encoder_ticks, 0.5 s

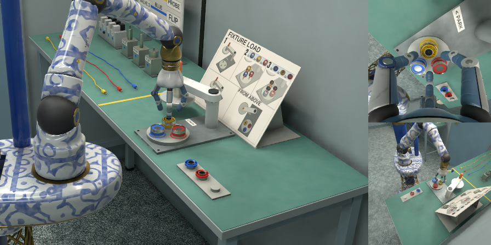R joints -72 35 -38 99 25 54 63, 402 333 93, 1 0 -100, 78 -62 1, 53, tips 0 -35 146, 30 17 146, -30 17 146. Torso joints 535. Base. Camera 164 -1487 973, 14 88 -45, 99 -13 4
1227,2447,1620,3171,2331,2668,2768,53,0,-35,146,30,17,146,-30,17,146,535,0,0,2048

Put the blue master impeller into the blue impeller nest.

1215,2256,1546,3423,2246,2465,2703,53,0,-35,146,30,17,146,-30,17,146,534,0,0,2048
